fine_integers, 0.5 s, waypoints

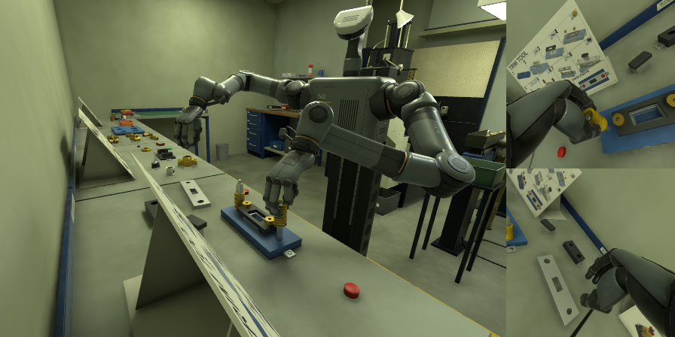R 563 -318 1037, 1 1 -100, 97 26 2, 29, tips 17 24 123, 26 70 125, 6 70 125, -13 40 67. L 592 144 969, -1 1 -100, -99 -10 1, 24, tips 17 -26 123, 25 -66 125, 6 -65 124, -13 -42 57. Base. Camera 998 480 1232, -65 -69 -31, -73 68 2
56293,-31796,103694,19063,24867,199,2938,1660,2404,12317,2559,6962,12456,560,7022,12467,-1311,4023,6652,59176,14390,96884,-23341,21025,143,2354,1682,-2579,12326,2525,-6617,12489,560,-6547,12431,-1348,-4205,5671,0,0,0

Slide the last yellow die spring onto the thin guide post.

56285,-31798,103695,19064,24867,201,2916,1671,2453,12320,2592,6963,12455,560,7028,12464,-1319,4022,6662,59143,14343,92567,-23336,21029,115,895,1766,-3761,12007,2431,-5965,12334,560,-5971,12204,-1329,-4133,5750,0,1,1
